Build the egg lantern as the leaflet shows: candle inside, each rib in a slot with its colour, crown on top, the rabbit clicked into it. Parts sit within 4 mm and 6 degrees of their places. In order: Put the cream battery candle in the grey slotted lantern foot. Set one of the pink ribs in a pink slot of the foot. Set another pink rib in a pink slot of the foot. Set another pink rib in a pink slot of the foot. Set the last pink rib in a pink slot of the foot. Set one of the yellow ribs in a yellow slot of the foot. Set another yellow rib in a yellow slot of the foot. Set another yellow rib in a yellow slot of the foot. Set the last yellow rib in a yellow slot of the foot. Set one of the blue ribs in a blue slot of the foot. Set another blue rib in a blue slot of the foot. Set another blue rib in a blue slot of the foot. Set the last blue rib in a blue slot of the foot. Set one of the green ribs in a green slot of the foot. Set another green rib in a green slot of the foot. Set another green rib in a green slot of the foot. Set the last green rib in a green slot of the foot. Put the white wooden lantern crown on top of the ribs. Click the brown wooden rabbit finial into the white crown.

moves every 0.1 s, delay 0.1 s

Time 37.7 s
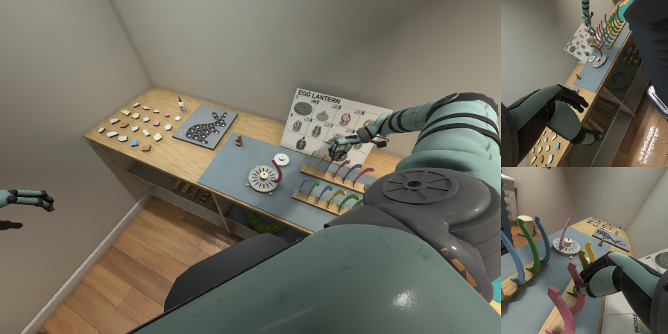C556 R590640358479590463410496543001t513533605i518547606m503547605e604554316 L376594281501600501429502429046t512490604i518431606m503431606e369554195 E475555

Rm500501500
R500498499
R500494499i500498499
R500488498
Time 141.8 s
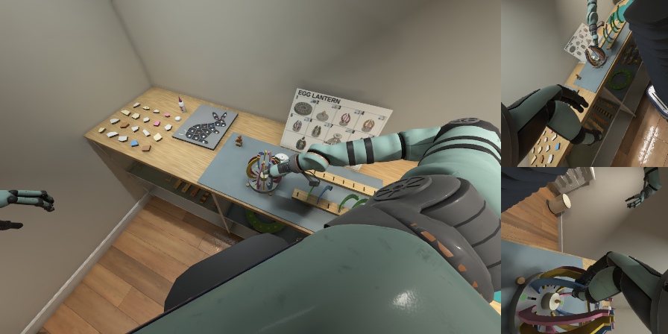C556 R521639337480589541403490476008t512526605i517544606m503549605e610563308 L376594281501600501429502429046t512490604i518431606m503431606e369554195 E475555

R508468485499500500500t501502500i500507500m500500501
R517463484496503499500t501498500i500510500m500501500
R524465484492505498500i500509499
R528478490489507497500i500505499m500501499
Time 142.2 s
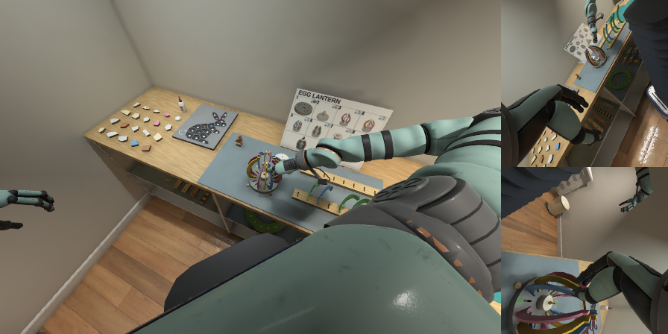C556 R526626331483591537403490479013t513526605i517551606m503553606e615545303 L376594281502600501429502429046t512490604i518431606m503431606e369554195 E475555

R530490498486509497500t500499500
R531495502485510498500
R533497503484511498500
R540498503481513499500
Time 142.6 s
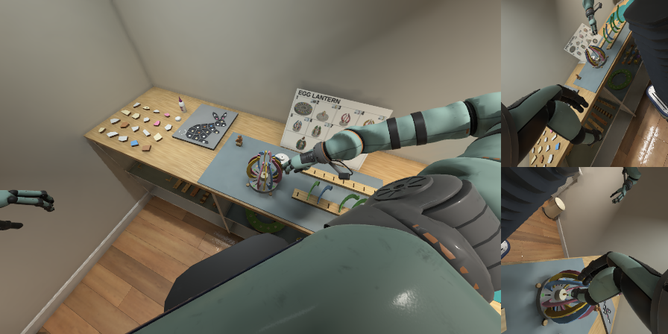C556 R538622330490597523401491493016t513525605i517554605m503554605e616534299 L376594281502600501429502429046t512490604i518431606m503431606e369554195 E475555

R546498504479514500500
R551498505476516501500
R559499506473519503500
R556503504474519505500
